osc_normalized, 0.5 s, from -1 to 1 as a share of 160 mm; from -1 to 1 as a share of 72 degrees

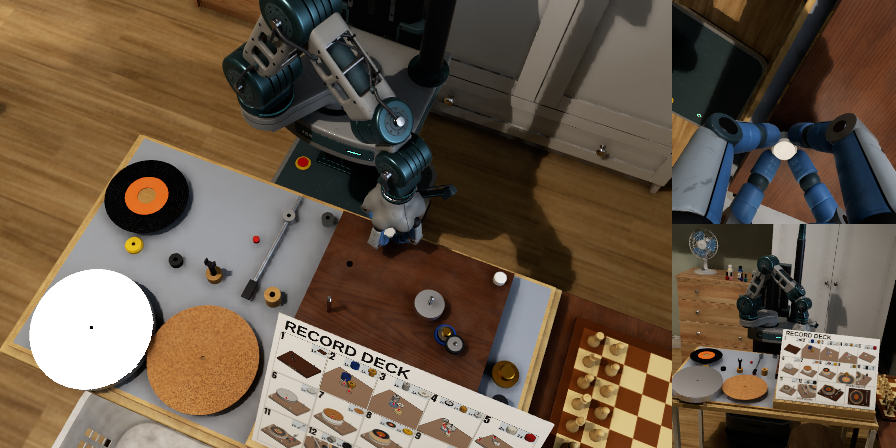R 315 232 844, 0 0 -100, 98 -22 0, 18, tips 0 -18 156, 19 0 157, 0 19 157, -18 0 156. Base. Camera 907 370 2053, -41 -18 -89, -42 91 1

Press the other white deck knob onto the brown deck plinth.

[0.006, -0.001, -0.074, 0.000, 0.000, 0.000, 0.97, 0.000, 0.000, 0.000, 0.000, 0.000, 0.000, 0.000, 0.000, 0.000, 0.000, 0.000, 0.000, 0.000, 0.000, 0.000]
